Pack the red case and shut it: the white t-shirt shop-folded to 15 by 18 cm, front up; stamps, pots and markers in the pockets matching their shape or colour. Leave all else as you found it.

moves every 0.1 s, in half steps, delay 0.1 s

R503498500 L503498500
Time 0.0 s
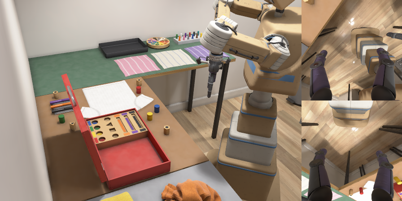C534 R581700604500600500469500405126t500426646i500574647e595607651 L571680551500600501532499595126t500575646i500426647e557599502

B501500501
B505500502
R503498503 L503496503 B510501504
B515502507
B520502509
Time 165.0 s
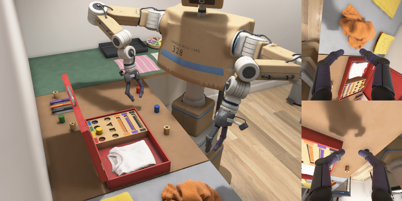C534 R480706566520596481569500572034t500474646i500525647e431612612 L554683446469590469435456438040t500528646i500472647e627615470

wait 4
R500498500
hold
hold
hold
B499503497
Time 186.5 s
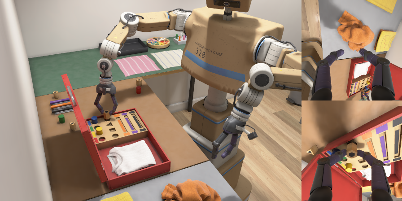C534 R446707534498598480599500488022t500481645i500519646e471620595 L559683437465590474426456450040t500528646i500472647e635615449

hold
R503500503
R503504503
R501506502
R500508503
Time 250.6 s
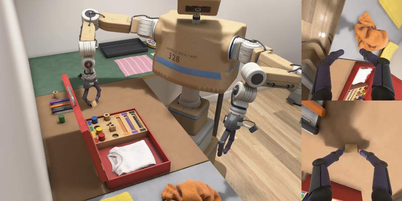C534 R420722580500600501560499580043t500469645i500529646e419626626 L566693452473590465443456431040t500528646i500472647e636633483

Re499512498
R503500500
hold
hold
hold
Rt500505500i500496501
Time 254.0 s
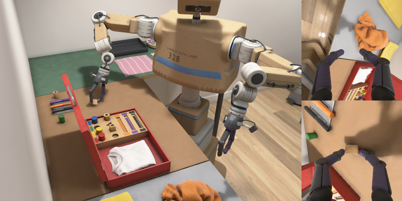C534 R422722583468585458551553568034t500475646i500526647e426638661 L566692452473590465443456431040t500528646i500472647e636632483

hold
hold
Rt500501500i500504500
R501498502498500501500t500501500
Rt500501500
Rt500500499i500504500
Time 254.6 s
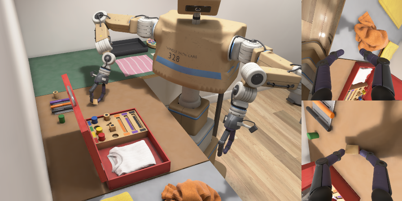C534 R422722583467584457550554568037t500475646i500529647e427639663 L566693452473590465443456431040t500528646i500472647e636632483

Rt500499500i500504500
Rt500499500i500504500
Ri500504500
Rt500501500i500505501
Ri500504501
Ri500503501
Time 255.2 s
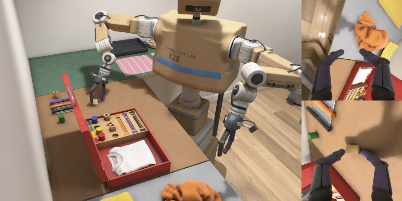C534 R422722583467584457550554567040t500474646i500530646e427639663 L566692452473590465443456431040t500528646i500472647e636632483

hold
Ri500502501
hold
R503496503503500497500
R503494503505500496500
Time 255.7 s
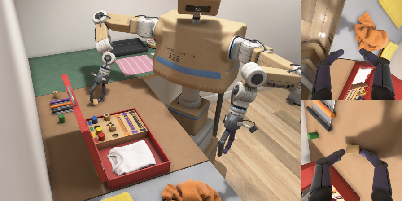C534 R422722583467584457550554568038t500475646i500530647e427639663 L566692452473590465443456431040t500528646i500472647e636632483

R504494505506500495500i500503500
R505492506508500494500i500501500
R506490508509500492500i500499499
R506490508512500493500
R505492506512500493500i500499500
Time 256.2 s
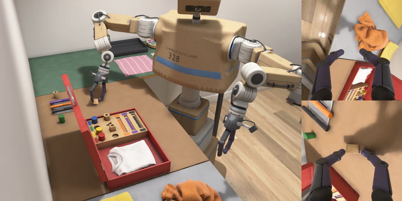C534 R423721584472588462553548571040t500475646i500532647e426638660 L566692452473590465443456431040t500528646i500472647e636632483

R505492506514500492500
R505492506512500490500
R506490508512500490500
R506492508514500492500
R506492508514500492500
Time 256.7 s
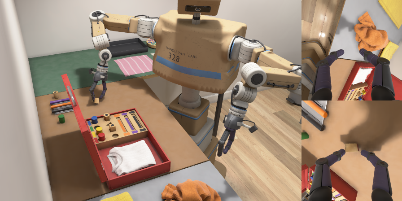C534 R425720586479594471556535575040t500475646i500531647e423635655 L566693452473590465443456431040t500528646i500472647e636632483

R506492508515500490500
R506492508514500489500
R505494506512500490500
R505494506514500492500
R506494508514500492500
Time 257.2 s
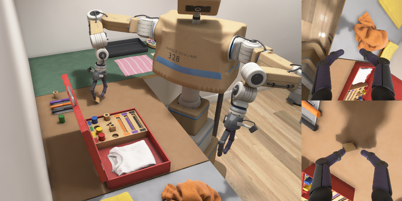C534 R426718588488598483558521578040t500475646i500531647e421633649 L566693452473590465443456431040t500528646i500472647e636632483

R506494508514500492500
R503496507512500490500
R503496507511500491500
R505496506509500492500
R505498506511500494500
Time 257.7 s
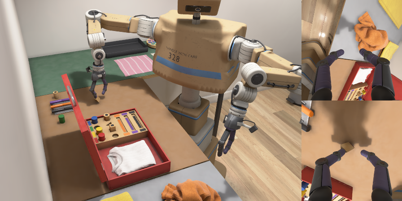C534 R427717590495600493559508580040t500475646i500531647e420631643 L566693452473590465443456431040t500528646i500472647e636632483

R504498505511500494500
R504498505508500494500
R502496506
R503494507
R504486505
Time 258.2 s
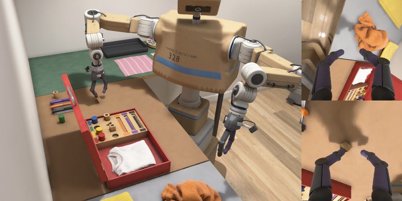C534 R428716591500600500560500580040t500474646i500531647e419630640 L566693452473590465443456431040t500528646i500472647e636632483

R501482502
R500486500
hold
R501496502
hold
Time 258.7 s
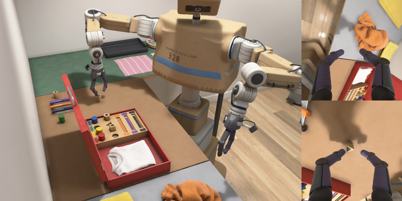C534 R428714591500600500559500580040t500475646i500531647e420629640 L566692452473590465443456431040t500528646i500472647e636632483

Rt500499500i500495500
R500498500500506500500
R499498498500512500500i500495500
R499498498500520500500t500502499i500497499
R499498498500526500500t500500499i500498500
R499498498500528500500t500499500
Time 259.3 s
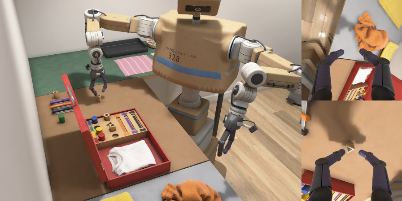C534 R428714591500600500567500574034t500475646i500526646e420629640 L566693452473590465443456431040t500528646i500472647e636632483

R497496497500528500500
R496496498500528500500t500500501
R497498500500530500500e501492492
R497498500500528500500
R497498500500528500500e501484492
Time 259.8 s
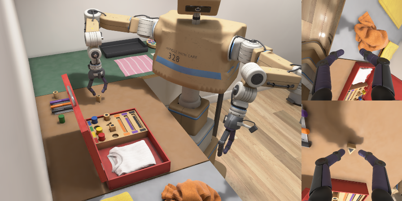C534 R427714590501600501584499554034t500475646i500525647e419628639 L566693452473590465443456431040t500528646i500472647e636633483

R497498500498528501500
R497496500500528503500
R500496500500528500500
R500498500500528500500
R500498500500530500500
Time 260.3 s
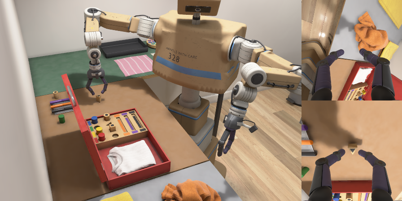C534 R426714589500600500595500531034t500475646i500525647e420627639 L566692452473590465443456431040t500528646i500472647e636633483

R500498500500530500500
R501498502500528500500
R501500502500528500500
R501502502500528500500
R501506502500528500500
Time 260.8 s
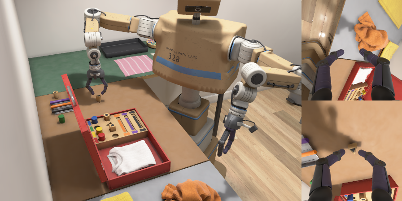C534 R425714589500600500600500505034t500475646i500525647e419627638 L566692452473590465443456431040t500528646i500472647e636633483

R504514502500524500500
R504520502500518500500
R501522502500510500500
R501520502
R501512502
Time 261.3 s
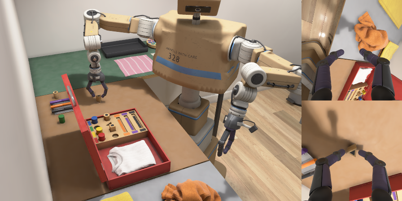C534 R426719589501600501599499489034t500475646i500525647e419629637 L566692452473590465443456431040t500528646i500472647e636633483

hold
R501498502498500501500
hold
hold
Rt500506500i500495500
hold
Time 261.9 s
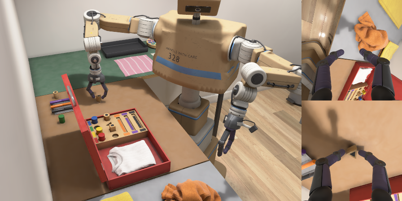C534 R426721589500600500599500489034t500475646i500525647e419630637 L566692452473590465443456431040t500528646i500472647e636633483

Rt500506500i500495500
Rt500506500i500495500
Rt500501500i500499500
Rt500502499i500496499
hold
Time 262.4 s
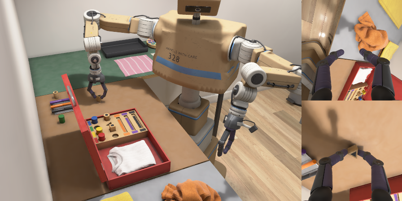C534 R426721589500600500599500489023t500481647i500521647e419630637 L566692452473590465443456431040t500528646i500472647e636633483

Rt500505498i500494498
Rt500504499
R501496502
R501494502
R503490500
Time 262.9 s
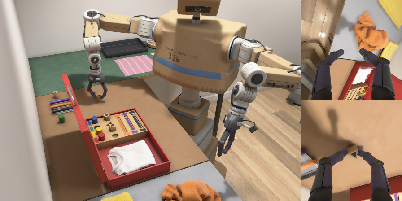C534 R426720589500600500599500489022t500481646i500520647e419630637 L566692452473590465443456431040t500528646i500472647e636633483

R503486500
R501484502
hold
hold
hold
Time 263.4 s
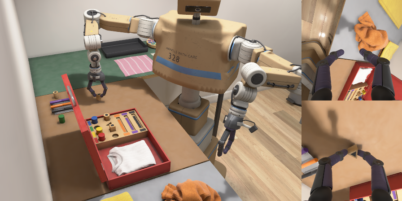C534 R426718589500600500599500489022t500481647i500520647e419629638 L566692452473590465443456431040t500528646i500472647e636633483

R503484495500498500500
R506468488500494500500
R510452474500490500500e500466474
R514444463500488497500e503454459
R518446452500484497500e506450447
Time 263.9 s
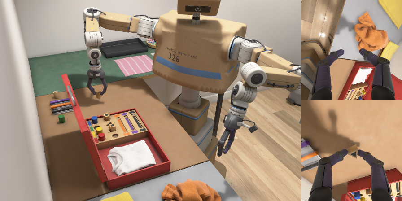C534 R427711585500600500600500494022t500481647i500520647e419626636 L566692452473590465443456431040t500528646i500472647e636633483

R523454446500482497500e508454440
R526460440500482500500e511456434
R525464436499482498500e514462432
R526470433500482497500
R527476432500482497500
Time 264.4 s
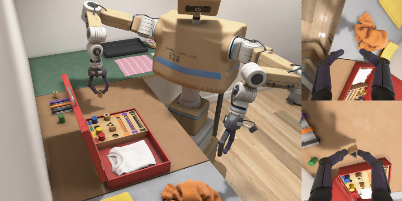C534 R432701570502600500600498510022t500481647i500520647e422614621 L566692452473590465443456431040t500528646i500472647e636632483

R527486432499482498500
R526490430499484498500
R525494429499486498500
R524498432499486498500
R526498433499486498500
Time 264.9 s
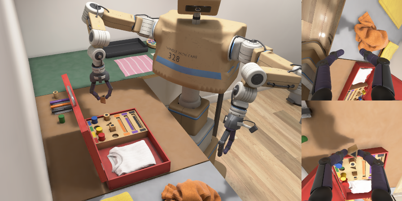C534 R439698551503600501597496524022t500481647i500520647e427610603 L566693452473590465443456431040t500528646i500472647e636632483

R526498433499488498500
R526498430497488500500
R525498429497486500500
R523502430499486498500
R523508436499490498500
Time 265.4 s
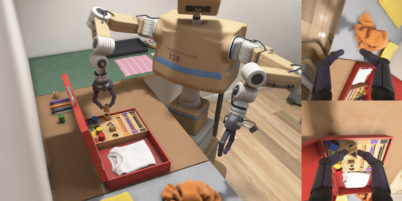C534 R446699532505600502593495536022t500481647i500520647e437611585 L566693452473590465443456431040t500528646i500472647e636632483

R516516453498494501500
R511522473
R505528491
R503530500
R501524504
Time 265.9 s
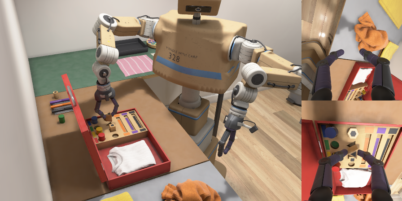C534 R449704523505600502592495540022t500481647i500520647e445616574 L567693452473590465443456431040t500528646i500472647e636632483

R500518503
R501508502
hold
R501498504
hold
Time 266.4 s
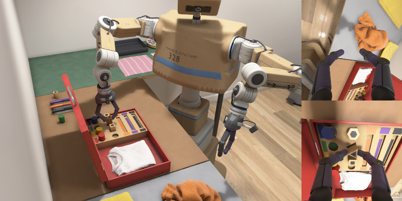C534 R449708523504600502592495540022t500481647i500520647e444618574 L567693452473590465443456431040t500528646i500472647e636632483

hold
R497498503
R497500503
R497502503
R500504503
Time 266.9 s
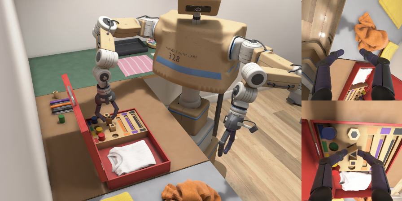C534 R449708523504600502592495540022t500481647i500520647e444618574 L567693452473590465443456431040t500528646i500472647e636632483

R500506503
R500506503
R498506504
R499508506
R501508504
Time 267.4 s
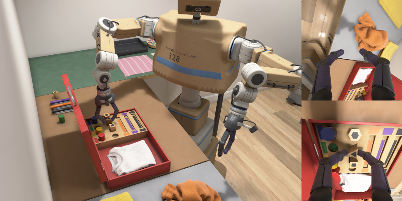C534 R448710522504600502592495539022t500481647i500520647e444620573 L567693452473590465443456431040t500528646i500472647e636632483

R503506503
hold
R500498503
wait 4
R499498506
hold
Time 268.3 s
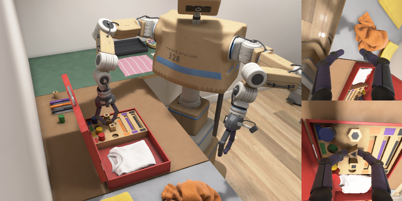C534 R449712522504600502592495540022t500481647i500520647e444621573 L567693452473590465443456431040t500528646i500472647e636632483

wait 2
Rt500502499i500498499
Rt500499500i500499500
Rt500498500i500502500
Rt500496500i500504500
Rt500489500i500510500
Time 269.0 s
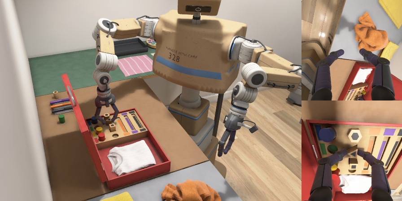C534 R448712523504600502592495539025t500480647i500521647e444621573 L567693452473590465443456431040t500528646i500472647e636632483

Rt500491500i500507500
hold
Rt500499500
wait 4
R499488506
R499472506
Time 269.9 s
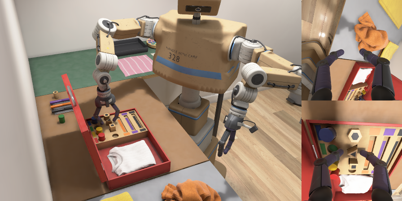C534 R448712523504600502592495540042t500470647i500529647e444621573 L567693452473590465443456431040t500528646i500472647e636632483

R491456508497506500500
R474448513494514499500
R462456526491522502500
R457470542490526503500
R457484555487530503500
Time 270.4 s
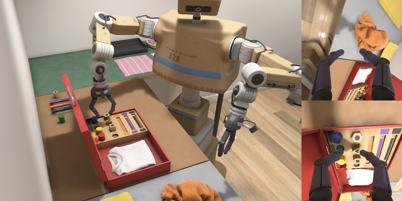C534 R443702526503600496596498529042t500470647i500529647e440615579 L566693452473590465443456431040t500528646i500472647e636632483

R461488563487532503500
R465490564488530502500
R466490563488530502500e463498579
R467492558488530502500
R467496558487532503500
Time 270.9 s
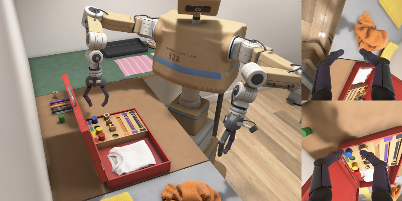C534 R433699541498599484600502502042t500470647i500529647e426615601 L566693452473590465443456431040t500528646i500472647e636632483

R461500547487532503500
R452502539488532502500
R440504528490530503500
R429506521490530503500
R422508512487530503500
